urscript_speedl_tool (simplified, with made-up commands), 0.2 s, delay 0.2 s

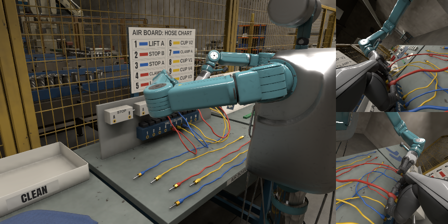R 171 306 1216, -2 100 1, -71 0 -71, 1, tips 18 35 106, 19 58 107, 6 45 63. L 93 310 1122, 18 90 39, -65 40 -64, 1, tips 18 -35 106, 19 -58 107, 6 -45 63. Base. Camera 541, 0 30 95, 100 0 0

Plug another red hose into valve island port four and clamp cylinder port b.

right: speedl(in_tool([0.000, -0.002, 0.001, 0.01, 0.01, 0.00]), a=5)
right: rq_move(253)
right: set_thumb([0.000, 0.000, 0.000])
right: set_index([0.000, 0.000, 0.000])
right: set_middle([0.000, 0.000, 0.000])
left: speedl(in_tool([-0.003, -0.001, 0.000, 0.00, 0.01, 0.02]), a=5)
left: rq_move(254)
left: set_thumb([0.000, 0.000, 0.000])
left: set_index([0.000, 0.000, 0.000])
left: set_middle([0.000, 0.000, 0.000])
set_base([0.106, 0.146, 0.00])
